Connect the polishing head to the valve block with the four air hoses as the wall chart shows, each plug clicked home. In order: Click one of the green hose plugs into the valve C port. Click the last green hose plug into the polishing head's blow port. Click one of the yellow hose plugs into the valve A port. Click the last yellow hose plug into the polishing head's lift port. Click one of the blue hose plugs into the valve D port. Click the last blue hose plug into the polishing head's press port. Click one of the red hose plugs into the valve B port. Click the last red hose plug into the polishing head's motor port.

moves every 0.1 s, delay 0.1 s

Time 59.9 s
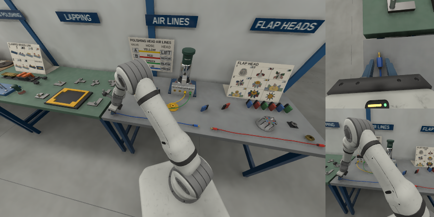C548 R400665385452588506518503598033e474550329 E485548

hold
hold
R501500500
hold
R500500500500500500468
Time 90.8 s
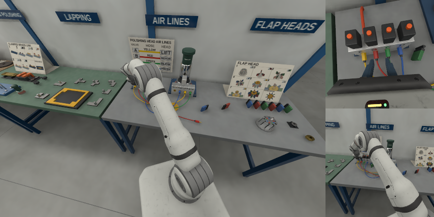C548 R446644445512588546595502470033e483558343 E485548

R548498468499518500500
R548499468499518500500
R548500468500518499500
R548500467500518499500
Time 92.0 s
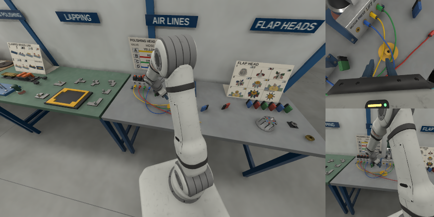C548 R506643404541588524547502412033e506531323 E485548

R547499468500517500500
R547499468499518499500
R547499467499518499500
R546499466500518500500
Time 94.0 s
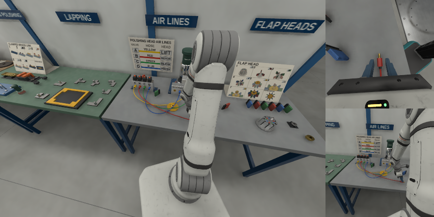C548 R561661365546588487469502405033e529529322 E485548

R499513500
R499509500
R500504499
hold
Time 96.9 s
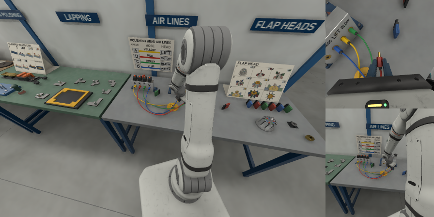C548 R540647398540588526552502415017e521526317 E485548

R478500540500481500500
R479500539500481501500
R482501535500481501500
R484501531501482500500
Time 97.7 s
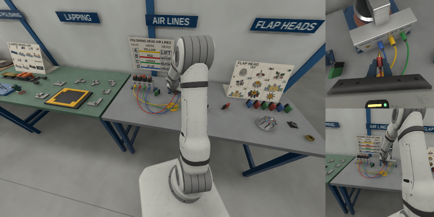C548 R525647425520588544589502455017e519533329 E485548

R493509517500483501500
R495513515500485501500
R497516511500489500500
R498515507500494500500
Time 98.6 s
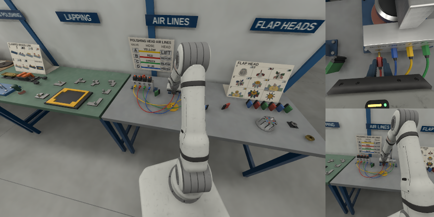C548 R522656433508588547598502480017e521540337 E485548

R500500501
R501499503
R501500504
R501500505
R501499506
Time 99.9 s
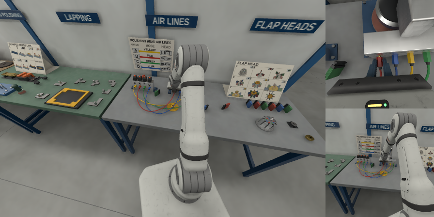C548 R522655439507588546598502481017e521542341 E485548

R502500511
R500500501500500500500
R500500501501500500500
hold
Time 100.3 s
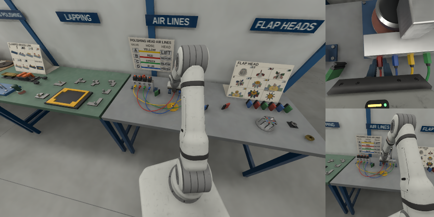C548 R523655439507589546598502481017e521542340 E485548

hold
hold
hold
R500500500501500500500
R500500499
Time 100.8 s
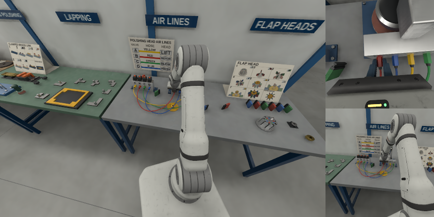C548 R523655439507588546598502481017e521542340 E485548

hold
hold
R500500498500500500524
hold
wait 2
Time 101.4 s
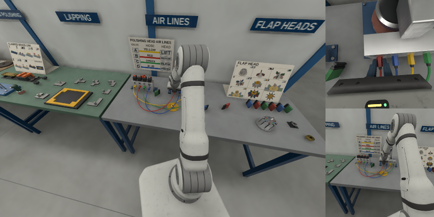C548 R523656438507588547598502481019e521542340 E485548

hold
hold
R500495499
R499486496
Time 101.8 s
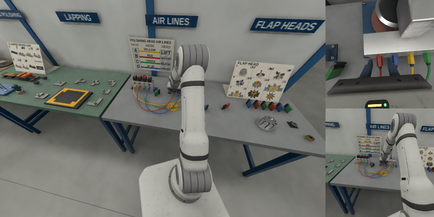C548 R523656438507588547598502481041e521542340 E485548

R498476491
R497469484
R496466477
R495465471
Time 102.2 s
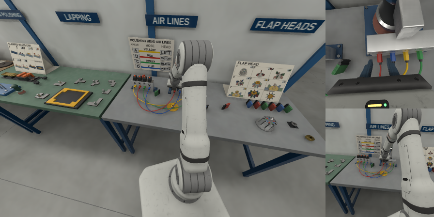C548 R522647435507588547598502481041e521536333 E485548

R494465468
R493465468
R493467470
R495470473
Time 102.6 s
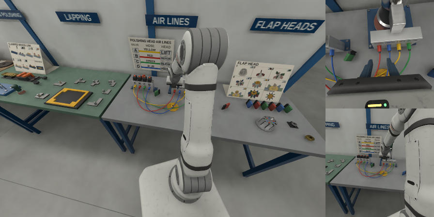C548 R519632422507588548598502481041e521526317 E485548

R496477479
R497484486
R498491492
R499496497
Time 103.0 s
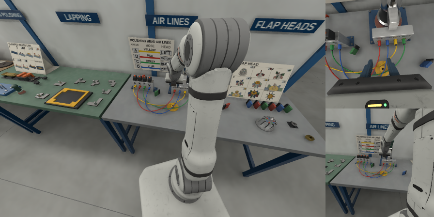C548 R517622413507588547598502481041e521521305 E485548

R500499499
hold
hold
hold
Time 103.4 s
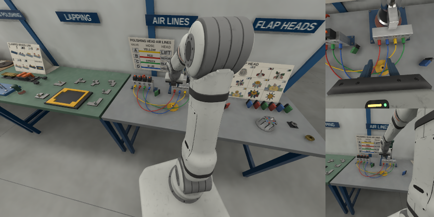C548 R517621412507588547598502481041e521520304 E485548

hold
hold
hold
hold
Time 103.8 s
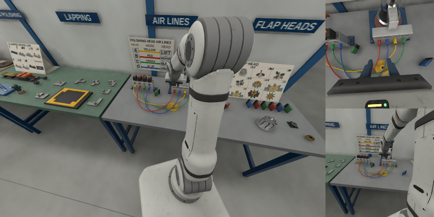C548 R517621412507588547598502481041e521520304 E485548

hold
hold
hold
hold
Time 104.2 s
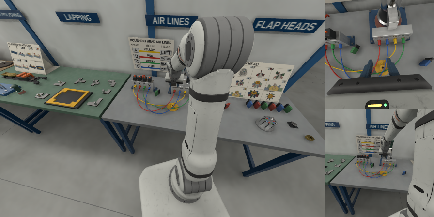C548 R517621412507588547598502481041e521520304 E485548

done
